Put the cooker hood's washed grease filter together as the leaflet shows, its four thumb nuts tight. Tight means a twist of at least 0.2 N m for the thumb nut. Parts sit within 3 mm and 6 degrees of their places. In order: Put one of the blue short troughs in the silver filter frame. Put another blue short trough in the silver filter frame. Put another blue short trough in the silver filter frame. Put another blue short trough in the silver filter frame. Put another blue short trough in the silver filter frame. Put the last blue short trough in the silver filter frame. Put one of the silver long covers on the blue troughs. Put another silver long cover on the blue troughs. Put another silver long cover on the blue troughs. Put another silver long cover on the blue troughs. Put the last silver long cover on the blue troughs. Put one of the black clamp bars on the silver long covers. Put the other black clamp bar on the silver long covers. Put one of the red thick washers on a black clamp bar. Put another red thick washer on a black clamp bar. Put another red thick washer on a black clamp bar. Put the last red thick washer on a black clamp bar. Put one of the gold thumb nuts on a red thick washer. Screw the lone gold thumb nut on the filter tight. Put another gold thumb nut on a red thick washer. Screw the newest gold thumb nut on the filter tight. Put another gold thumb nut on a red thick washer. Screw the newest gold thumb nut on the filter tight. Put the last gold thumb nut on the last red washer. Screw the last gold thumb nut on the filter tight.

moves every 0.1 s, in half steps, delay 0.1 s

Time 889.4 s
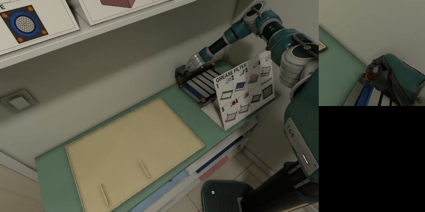C549 R521681462500600500432500574003t503533624i528558625m506545569r490542562l479541556e597575431

Rt512508498i493492496
Rt512509497i493491496
Rt512510497i494490496
Rt511512496i496489496
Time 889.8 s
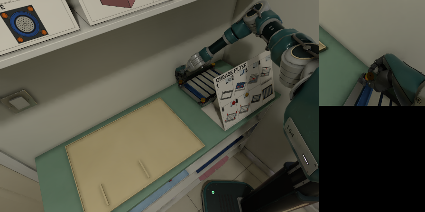C549 R521681462500600500432500574009t509529624i520562625m506545569r490542562l479541556e597575431

hold
Rt504501499i498500499
Rt503498499i499502499
Rt502497499i499503499
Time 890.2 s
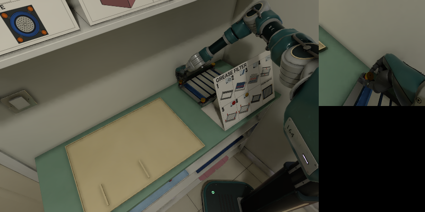C549 R521681462500600500432500574012t515527624i516564625m507545569r490542562l479541556e597575431

Rt497498500i502502500
Rt490500500i508500500
Rt485504500i513496500
Rt486507500i513493500
